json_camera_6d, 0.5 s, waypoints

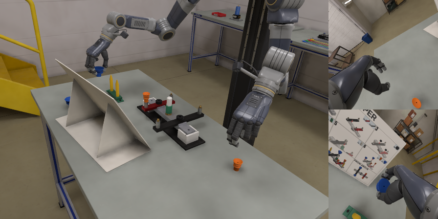R -295 -174 1203, -5 86 50, -74 30 -60, 32, tips 15 21 124, 24 68 125, 5 69 125, -10 43 56, -22 42 51. L 214 81 768, -5 87 49, 67 -34 66, 37, tips 15 -21 124, 24 -73 125, 6 -73 125, -10 -40 66, -21 -39 60. Base. Camera 635, 5 -87 -50
{"right": {"position": [-0.295, -0.174, 1.203], "rotation": [0.672, 0.400, -0.623, -0.739, 0.304, -0.602], "gripper": 0.032, "thumb": [0.015, 0.021, 0.124], "index": [0.024, 0.068, 0.125], "middle": [0.005, 0.069, 0.125], "ring": [-0.010, 0.043, 0.056], "little": [-0.022, 0.042, 0.051]}, "left": {"position": [0.214, 0.081, 0.768], "rotation": [-0.743, -0.361, 0.564, 0.668, -0.340, 0.662], "gripper": 0.037, "thumb": [0.015, -0.021, 0.124], "index": [0.024, -0.073, 0.125], "middle": [0.006, -0.073, 0.125], "ring": [-0.010, -0.040, 0.066], "little": [-0.021, -0.039, 0.060]}, "base": [0.000, 0.000, 0.000]}

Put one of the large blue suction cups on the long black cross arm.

{"right": {"position": [-0.152, -0.103, 1.083], "rotation": [0.923, 0.227, -0.310, -0.381, 0.440, -0.813], "gripper": 0.018, "thumb": [0.017, 0.050, 0.115], "index": [0.022, 0.053, 0.121], "middle": [0.005, 0.053, 0.119], "ring": [-0.010, 0.043, 0.056], "little": [-0.021, 0.042, 0.051]}, "left": {"position": [0.215, 0.081, 0.767], "rotation": [-0.743, -0.361, 0.564, 0.668, -0.340, 0.662], "gripper": 0.036, "thumb": [0.015, -0.021, 0.124], "index": [0.024, -0.074, 0.126], "middle": [0.006, -0.072, 0.125], "ring": [-0.010, -0.040, 0.065], "little": [-0.021, -0.039, 0.060]}, "base": [0.000, 0.000, 0.000]}
